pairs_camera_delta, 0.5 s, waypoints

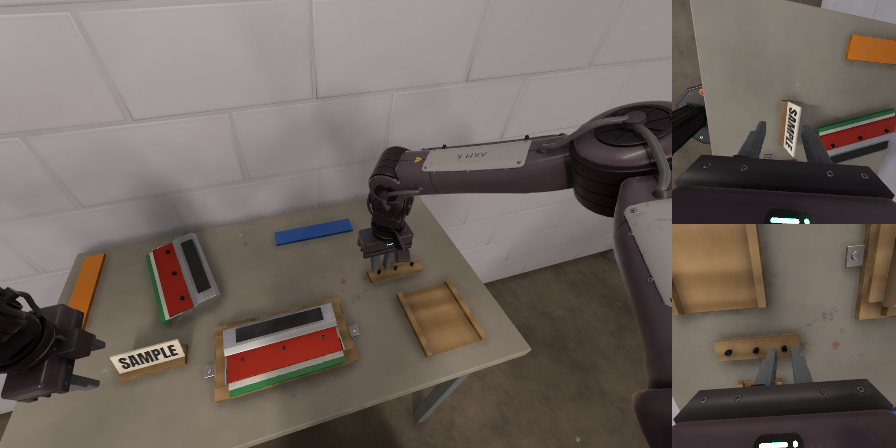R 107 100 714, 0 70 71, -96 20 -20, 20. L -398 228 480, -5 58 81, -28 -79 55, 50. Base. Camera 628, 0 -70 -72

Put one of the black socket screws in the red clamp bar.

R: position x=+0 y=+11 z=+11 rotation rx=+0.1 ry=+0.1 rz=+0.1 | L: position x=+0 y=+0 z=+0 | base forward=+0 left=+0 turn_left=+0.0
